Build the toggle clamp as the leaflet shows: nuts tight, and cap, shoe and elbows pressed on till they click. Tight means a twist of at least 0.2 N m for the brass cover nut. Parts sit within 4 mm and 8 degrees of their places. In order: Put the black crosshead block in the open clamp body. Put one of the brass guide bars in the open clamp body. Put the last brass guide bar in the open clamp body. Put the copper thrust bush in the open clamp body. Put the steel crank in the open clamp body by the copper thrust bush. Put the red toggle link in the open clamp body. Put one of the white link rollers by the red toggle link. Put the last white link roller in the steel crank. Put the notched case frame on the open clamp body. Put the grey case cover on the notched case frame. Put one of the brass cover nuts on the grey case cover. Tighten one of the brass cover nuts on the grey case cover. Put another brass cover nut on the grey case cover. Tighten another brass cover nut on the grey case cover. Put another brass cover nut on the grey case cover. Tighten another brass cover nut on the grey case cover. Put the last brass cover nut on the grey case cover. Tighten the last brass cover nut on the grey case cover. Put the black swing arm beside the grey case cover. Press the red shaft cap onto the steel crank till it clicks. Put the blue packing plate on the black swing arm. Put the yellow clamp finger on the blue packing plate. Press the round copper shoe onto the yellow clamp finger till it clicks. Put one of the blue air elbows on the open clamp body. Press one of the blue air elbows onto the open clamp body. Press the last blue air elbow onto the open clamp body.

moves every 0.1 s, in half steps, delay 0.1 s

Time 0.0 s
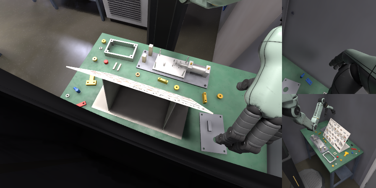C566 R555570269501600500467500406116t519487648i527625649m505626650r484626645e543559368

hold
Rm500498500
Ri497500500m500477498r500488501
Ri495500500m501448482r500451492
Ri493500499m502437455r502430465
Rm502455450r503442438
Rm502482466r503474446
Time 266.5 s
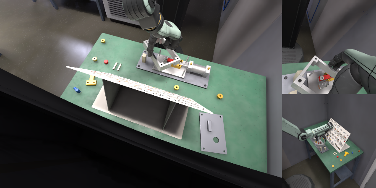C566 R522615353496600496589506546094t520501649i530613651m508614650r486552567e526546419

R523500492500468500500
R522498491503470500500
R520500493500470500500
R520500493500468500500
R521500496501468498500
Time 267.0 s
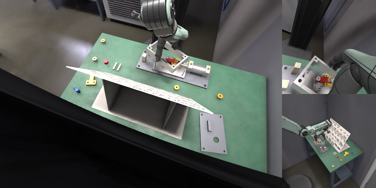C566 R528616351497600495573506568094t520501649i530613651m508614650r486552567e530542412

R521500496501470498500
R520502497503470500500
R518504499504470498500
R517504500504472498500
R512506504504476498500
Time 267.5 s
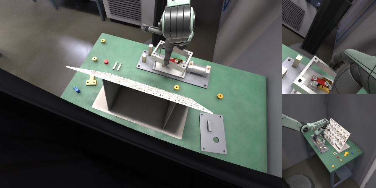C566 R534617350500600497547503588094t520501649i530613651m508614650r486552567e535537405

R509506504504482498500
R505504504503488500500
R500500503503494500500
hold
R500498500500500500500
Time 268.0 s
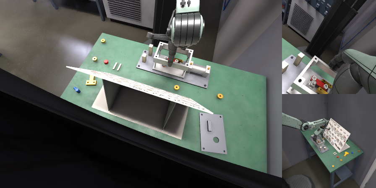C566 R536619351501600500535499594094t520501649i530613651m508614650r486552567e537534402

hold
hold
Rt502532499
hold
hold
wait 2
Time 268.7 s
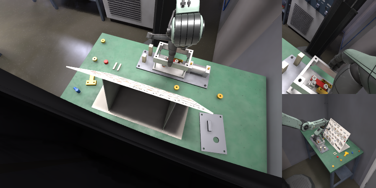C566 R536619351501600500535499594094t520501649i530614650m508614650r486552567e537534401

R502502501
R502504501498500499500
hold
R500498500
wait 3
R500498500
hold
R500500500
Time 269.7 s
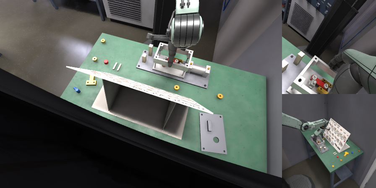C566 R536620351502600500535500594094t520501649i530614650m508614650r486552567e537534402

R500502500
R500502500
R500502500t500532499
R500502500
R500502500
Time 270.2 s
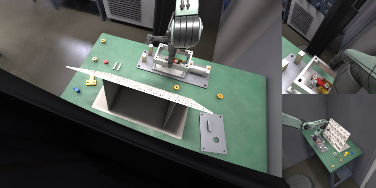C566 R536621350502600500535500594094t520501649i530614650m508614650r486552567e537533401

hold
hold
hold
R499502502
R499506502
R499508502
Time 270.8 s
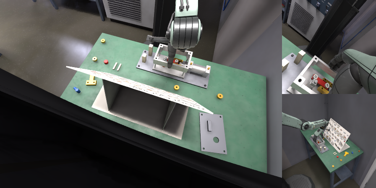C566 R536622351502600500535500594094t520501649i530614650m508614650r486552567e537533400

R500506500
R500506500
R500506500
R500506500
R500506500
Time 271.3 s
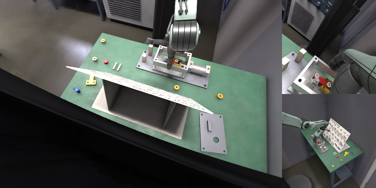C566 R536625351502600500535500594094t520501649i530614650m508614650r486552567e537531399

hold
R500500500
hold
hold
R500498500
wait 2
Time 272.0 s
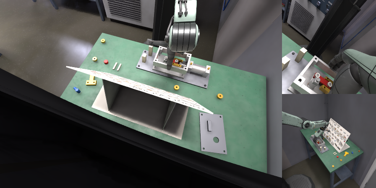C566 R536626351502600500535500594094t520501649i530614650m508614650r486552567e537530397

R500506500e498504496
R500518500e498518496
R500524500e500528500
R500516500e500518497
Re500504497
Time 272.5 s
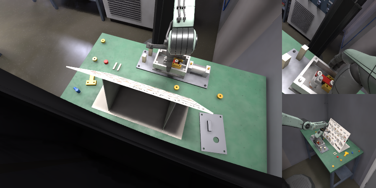C566 R536630351502600500535500594094t520501649i530614650m508614650r486552567e537533397

R500498500500500500500e500500497
Re498502499
hold
hold
R500502500e500504500
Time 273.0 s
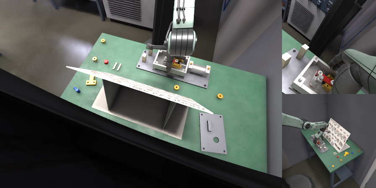C566 R536630351502600500535499594094t520501649i530614650m508614650r486552567e537533397

R499508502e500514503
R500512500e500520503
R500508500e498510499
Re500502497
hold
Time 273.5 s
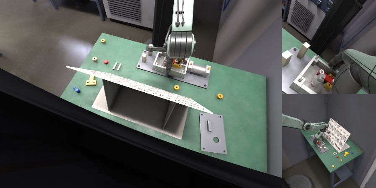C566 R536633351502600500535499594094t520501649i530614650m508614650r486552567e537536397

hold
R500500500t499521501i500490501m500489500
Rt500505500i500498500m500497500
Rt500499500i500501500m500501500
hold
Rt500500501i500501500m500501500
Rt500500501
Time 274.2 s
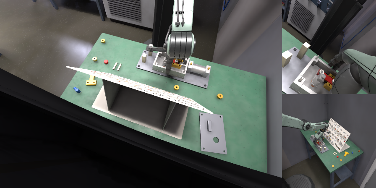C566 R536633351502600500535499594098t520498649i530615650m508616650r486552567e537535396

Rt500497500i500503500m500503500
Rt500492499i500505501m500509500r500498504
Rt500490498i500505500m500510500r501497507
Ri500504499m500506500r501497508
Ri500504499r500499507
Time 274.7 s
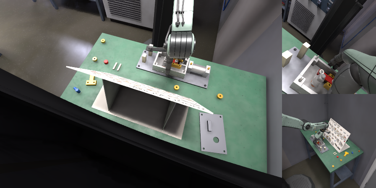C566 R536633351502600500535500594114t520490649i531621650m508624650r486550571e537535396

Rr500500505
Rr500500503
Rr500500502
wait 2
R500498500
R500488500e499490502
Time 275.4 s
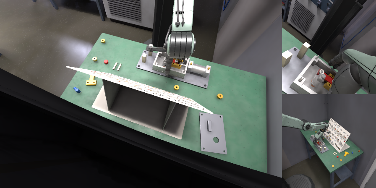C566 R536633351502600500535500594116t520487648i531625649m509626650r486549580e537535396

R500474500e500474500
R499466502e500464500
R500472503e500470500
R500486503e500484500
R500498500e500496500
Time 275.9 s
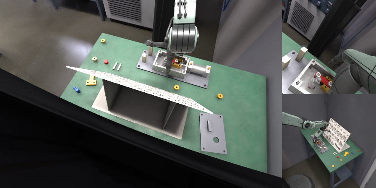C566 R536627351502600500535500594116t520487648i531625649m509626650r486549580e537529397

Re500502500
hold
hold
R500494500
R500486500497500500500
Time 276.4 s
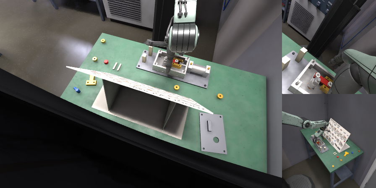C566 R536626351502600500535500594116t520487648i531625649m509626650r486549580e537529397

R501480498493502502500
R501474498492506504500
R503474500494514505500
R506480499494524505500
R508486496492530507500
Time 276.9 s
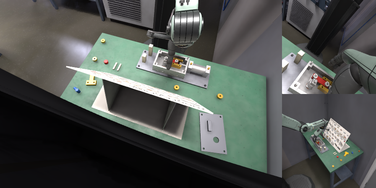C566 R536620350499600494540506592116t520487648i531625649m509626650r486549580e537538406

R509490494492532507500
R509492494492534507500
R509492494492536507500t500501500i500496501m500498500
R511490496494536505500t500505501i500493501m500495500
R515490494496536502500t500508501i500491500m500492500
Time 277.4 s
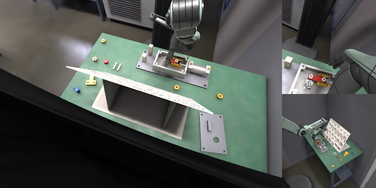C566 R538617349489599489566515574116t520488648i531624650m509625650r486549580e538544414

R517490490497536500500t500509501i500491500m500490500
R519490492498538499500t499510500i500491500m500489500
R519488492500538497500t499510500i500490500m500489500
R520488490500536497500t500510500i500489500m500489500
R522488491500536497500t500510500i500490500m500490500
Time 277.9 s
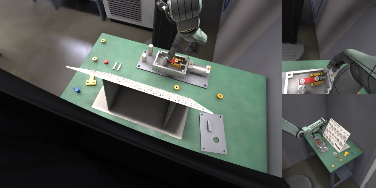C566 R542614347485598492586517548091t520501649i530610650m508612650r486549580e538547418

R522488491500538497500t500511500i500490500m500490500
R520488490500538497500t500510500i500490500m500489500
R520490490500536497500t500509500i500489500m500489500
R520490490501536496500t500509500i500489500m500489500
R518488489500536497500t500509500i500494500m500489500
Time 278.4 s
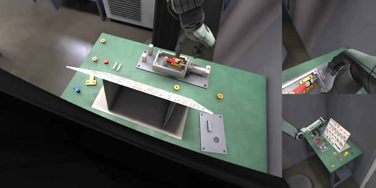C566 R548611345485599498598515511055t519518649i530591650m508593650r486549580e538550422

R520488490500536497500t500510500i500494500m500495500
R520490493501536498500t500504500m500495500
R519490492500536500500t500506499i500493499m500496499r500500499
R519490492498536499500t500501500i500499500m500499500r500499500
R520490493497538498500i500500499m499500500r500500501
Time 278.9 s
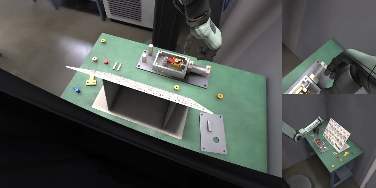C566 R554608343487599504597514479035t519528649i530581650m508582650r486549580e540553427

R519490492497538498500t501509498i500496499m500495499r500500499
R518492493498536499500t500502500i500501500m500499500r500501500
R518490493498536499500m500501500
R518490493497538500500m500503501r500500501
R518490493497538500500
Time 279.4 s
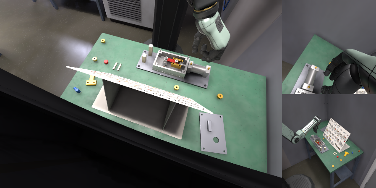C566 R560605341490599507581512443028t520533648i530580650m508579649r486549579e542556434

R519492494498536499500
R520492493498536499500
R519492492496536499500
R518490493496536499500
R518490496498536499500
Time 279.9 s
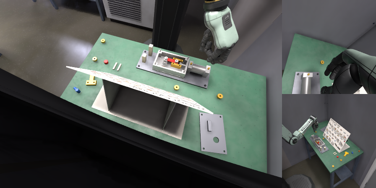C566 R566602338494599508555510417030t519532649i530581650m508581650r486549580e545558440

R518490493498536499500
R519492494498536499500
R519492494497538500500
R519492492497538500500
R520490493498536499500
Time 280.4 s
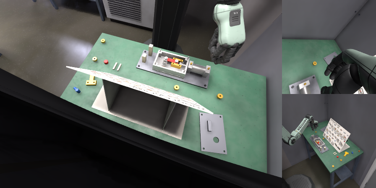C566 R571600337497600508523508403030t519532649i530581650m508581650r486549580e549559442

R520490493498536499500
R518490493500538500500
R518490493500538500500
R519490492497536500500
R518490493497536500500
